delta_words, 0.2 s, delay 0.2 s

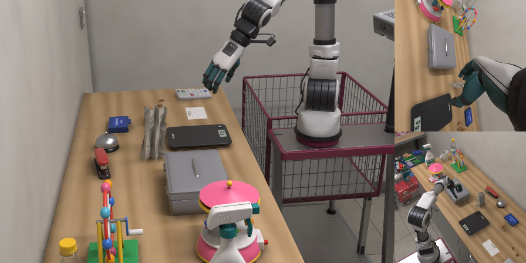R 67 530 1558, -22 91 36, -62 15 -77, 61, tips 15 9 125, 21 85 125, 4 85 125, -12 86 122. Camera 792, -1 41 91, 100 1 0

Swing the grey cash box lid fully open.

R right 17 down 45 near 75 tipnear 4 cw 10 tipleft 8 open 1t500499500i500500500m500500500r500500500
